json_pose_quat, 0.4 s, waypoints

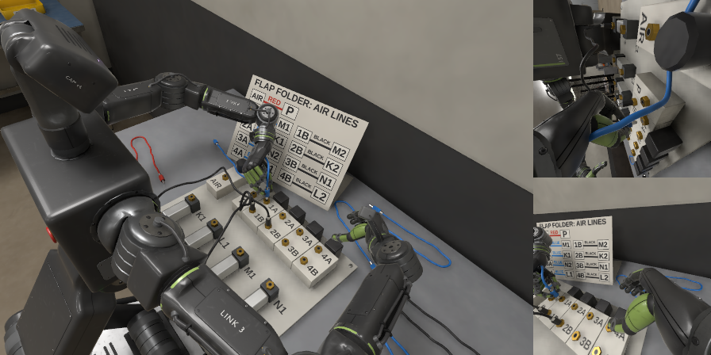R 468 -333 158, -11 67 -73, 99 17 1, 60, tips 15 10 125, 21 84 125, 4 85 125, -12 85 122, -28 87 110. L 434 -78 94, -4 -78 -62, 100 -5 0, 1, tips 15 -36 124, 16 -58 125, 6 -45 62, -10 -43 56, -22 -42 51. Base. Camera -28 -564 826, 48 51 -71, 76 -64 6
{"right": {"position": [0.468, -0.333, 0.158], "rotation": [0.278, -0.599, -0.712, -0.239], "gripper": 0.060, "thumb": [0.015, 0.010, 0.125], "index": [0.021, 0.084, 0.125], "middle": [0.004, 0.085, 0.125], "ring": [-0.012, 0.085, 0.122], "little": [-0.028, 0.087, 0.110]}, "left": {"position": [0.434, -0.078, 0.094], "rotation": [0.301, 0.653, 0.620, -0.315], "gripper": 0.001, "thumb": [0.015, -0.036, 0.124], "index": [0.016, -0.058, 0.125], "middle": [0.006, -0.045, 0.062], "ring": [-0.010, -0.043, 0.056], "little": [-0.022, -0.042, 0.051]}, "base": [0.000, 0.000, 0.000]}

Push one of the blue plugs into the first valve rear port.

{"left": {"position": [0.437, -0.076, 0.088], "rotation": [0.284, 0.663, 0.628, -0.292], "gripper": 0.000, "thumb": [0.016, -0.049, 0.119], "index": [0.018, -0.045, 0.120], "ring": [-0.011, -0.043, 0.055], "little": [-0.021, -0.042, 0.051]}}
